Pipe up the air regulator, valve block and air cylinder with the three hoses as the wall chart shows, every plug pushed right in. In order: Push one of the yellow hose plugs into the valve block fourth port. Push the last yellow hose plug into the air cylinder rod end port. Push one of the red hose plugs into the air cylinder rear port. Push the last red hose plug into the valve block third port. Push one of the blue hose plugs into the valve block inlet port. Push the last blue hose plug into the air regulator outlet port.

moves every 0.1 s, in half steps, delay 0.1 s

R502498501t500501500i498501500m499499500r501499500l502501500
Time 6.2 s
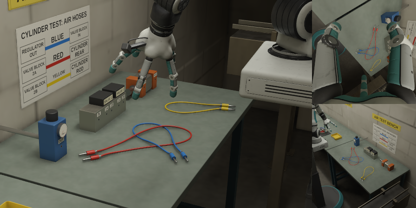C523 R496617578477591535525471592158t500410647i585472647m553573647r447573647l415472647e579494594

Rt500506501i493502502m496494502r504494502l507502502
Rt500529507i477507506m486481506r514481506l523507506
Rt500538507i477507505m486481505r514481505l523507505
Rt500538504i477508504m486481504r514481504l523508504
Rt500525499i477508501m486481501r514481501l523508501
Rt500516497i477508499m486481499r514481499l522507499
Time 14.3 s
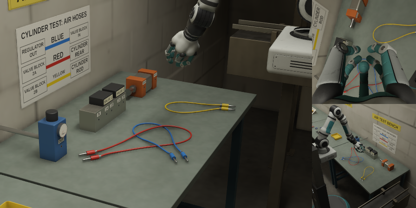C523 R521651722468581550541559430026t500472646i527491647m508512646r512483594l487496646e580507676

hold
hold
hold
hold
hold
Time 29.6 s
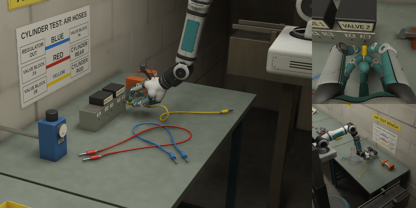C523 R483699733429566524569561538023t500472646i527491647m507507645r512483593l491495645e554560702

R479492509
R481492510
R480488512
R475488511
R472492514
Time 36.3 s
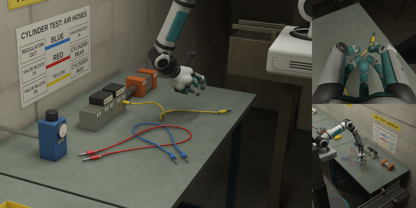C523 R545686734563566541487561422026t500472646i527491647m508511647r512483593l487496647e549555691

R534532505501532498500
R528528504501524498500
R522522501501516498500
R513512501
hold
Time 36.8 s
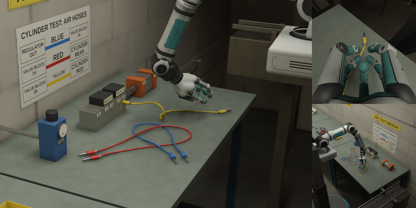C523 R551693735572564528473562426026t500472646i527491647m508511647r512483593l487496647e550563696

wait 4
R504500500
hold
hold
R502498501
hold
R513504505499500502500
R532514509498498503500
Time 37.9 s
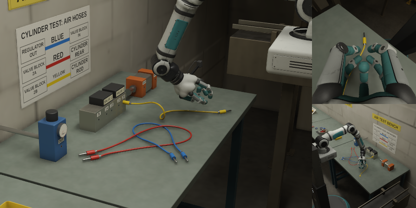C523 R552694735571564528473562426026t500472646i527491647m508511647r512483593l487496647e550563697

R549522514
R559528517499496502500
R555532517500496500500
R542530512501496498500
R527526509
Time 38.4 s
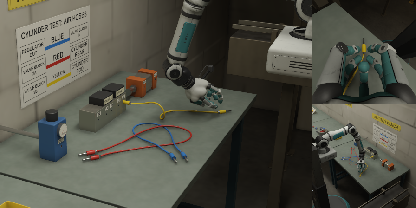C523 R565701739570565529475561425026t500472646i527491647m508511647r512483593l487496647e553566703

R516524504
R510520503
R506518501
R504512500
R502504501
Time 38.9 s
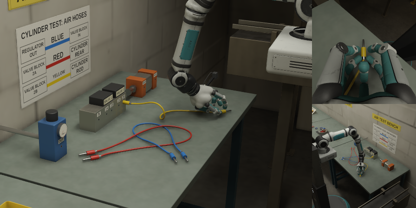C523 R568708740570565530476561425026t500472646i527491647m508511647r512483593l487496647e553571704

hold
hold
Rm494492497l511504496
Rm490487491l515505491
Rm489485489l517506489
